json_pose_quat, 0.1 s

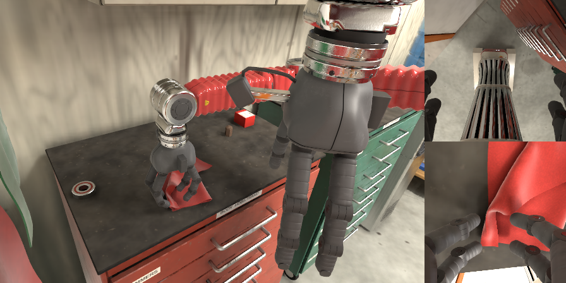R 601 -232 28, 0 0 -100, -78 -62 0, 32, tips 18 -24 146, 18 24 146, -18 24 146, -18 -24 146. L 399 -5 266, 0 0 -100, 0 -100 0, 126, tips 18 74 147, 18 -74 147, -18 -74 147, -18 74 147. Camera 477 235 479, 8 -84 -53, -99 -14 7
{"right": {"position": [0.601, -0.232, 0.028], "rotation": [0.000, -0.900, 0.436, 0.000], "gripper": 0.032, "thumb": [0.018, -0.024, 0.146], "index": [0.018, 0.024, 0.146], "middle": [-0.018, 0.024, 0.146], "ring": [-0.018, -0.024, 0.146]}, "left": {"position": [0.399, -0.005, 0.266], "rotation": [0.000, 1.000, 0.000, -0.001], "gripper": 0.126, "thumb": [0.018, 0.074, 0.147], "index": [0.018, -0.074, 0.147], "middle": [-0.018, -0.074, 0.147], "ring": [-0.018, 0.074, 0.147]}}

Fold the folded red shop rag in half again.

{"right": {"position": [0.600, -0.234, 0.054], "rotation": [0.000, -0.898, 0.440, 0.000], "gripper": 0.033, "middle": [-0.018, 0.025, 0.146], "ring": [-0.018, -0.025, 0.146]}, "left": {"rotation": [0.000, 1.000, 0.000, 0.000]}}
